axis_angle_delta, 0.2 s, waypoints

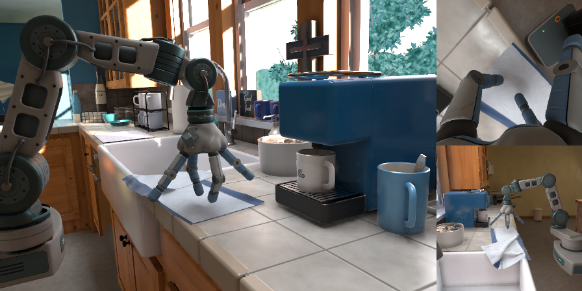R 478 -214 43, 0 0 -100, -9 100 0, 39, tips 0 -29 157, 124 0 138, 0 29 157, -124 0 138. Camera 174 -940 285, 42 89 -17, 90 -43 -5

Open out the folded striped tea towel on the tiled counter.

position: -2.7 -3.4 0.2; rotation: -0.78 -0.25 0.57 0.9; gripper: 3.3; thumb: 0.0 0.3 -0.1; index: -0.1 0.0 0.0; middle: 0.0 -0.4 -0.1; ring: 0.0 0.0 0.0
